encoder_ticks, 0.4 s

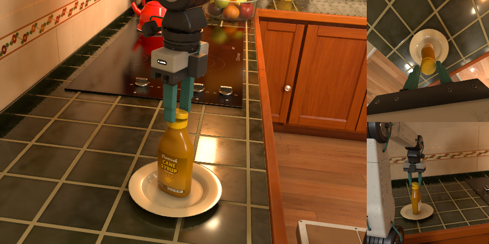R joints 26 -4 119 1 65 -2, 614 -210 186, 1 2 -100, -42 -91 -2, 41. Camera 530 443 511, 10 -88 -47, -99 -14 5
2344,2004,3398,2062,2792,2029,41

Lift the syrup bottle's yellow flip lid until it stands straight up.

2455,2019,3396,2274,2833,1836,1
